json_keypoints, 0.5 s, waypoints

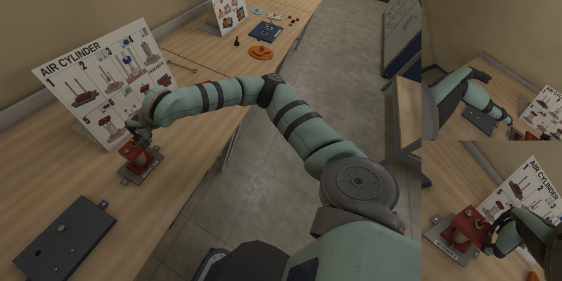R 573 -189 116, 0 0 -100, 100 2 0, 10, tips 14 24 91, 14 56 92, 6 36 62. L 481 153 353, 52 -74 -43, -70 -66 27, 81, tips 13 10 103, 18 -89 104, 3 -89 105. Base. Camera 255 17 596, 24 -54 -81, -85 -52 10
{"right": {"points": [573.1, -189.5, 236.0, 557.8, -189.4, 116.1, 587.8, -188.7, 116.0], "thumb": [14.5, 23.5, 90.7], "index": [14.4, 55.7, 91.6], "middle": [5.5, 36.4, 62.2]}, "left": {"points": [418.2, 241.2, 404.7, 445.7, 119.7, 367.0, 516.2, 185.9, 339.4], "thumb": [12.7, 10.3, 103.3], "index": [17.8, -89.0, 104.3], "middle": [3.4, -89.5, 105.3]}, "base": [0.0, 0.0, 0.000]}

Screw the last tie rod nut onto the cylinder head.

{"right": {"points": [573.3, -187.9, 234.5, 563.5, -192.6, 114.5, 584.1, -181.3, 114.6], "thumb": [14.5, 28.5, 90.7], "index": [15.4, 50.7, 91.6], "middle": [5.5, 36.4, 62.3]}, "left": {"points": [418.3, 241.5, 404.5, 445.8, 120.0, 367.0, 516.3, 186.1, 339.3]}, "base": [0.0, -0.1, 0.000]}
